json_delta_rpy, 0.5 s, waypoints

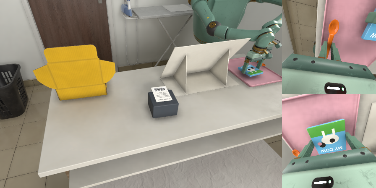R 619 -85 819, 0 0 -100, 11 -99 0, 99. L 519 45 818, 0 0 -100, 1 -100 0, 13. Base. Camera 1410 -964 1400, -76 18 -62, 23 97 -1

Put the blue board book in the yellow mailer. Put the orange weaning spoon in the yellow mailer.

{"right": {"position": {"x": -62.4, "y": 11.6, "z": 88.4}, "rotation": {"roll": 0.2, "pitch": -0.1, "yaw": -2.8}, "grip": 0.85}, "left": {"position": {"x": -22.0, "y": 52.1, "z": 82.1}, "rotation": {"roll": 0.0, "pitch": 0.1, "yaw": 0.0}, "grip": 0.07}, "base": {"forward": -0.1, "left": 0.0, "turn_left": 0.0}}
